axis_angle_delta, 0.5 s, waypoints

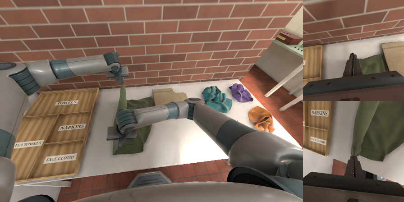R 350 152 950, 0 34 -94, 6 -94 -34, 3. L 766 133 1040, 47 0 -88, 0 -100 0, 4. Base. Head -7 51. Camera 133 -7 1568, 63 -7 -78, -11 -99 0

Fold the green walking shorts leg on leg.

right position: 0.5 -5.1 -1.1; rotation: 0.87 0.25 -0.43 4.5; gripper: 0.3
left position: 0.1 -8.0 -2.3; rotation: -0.20 -0.98 -0.09 0.3; gripper: 0.0
base: 0.0 0.0 0.0
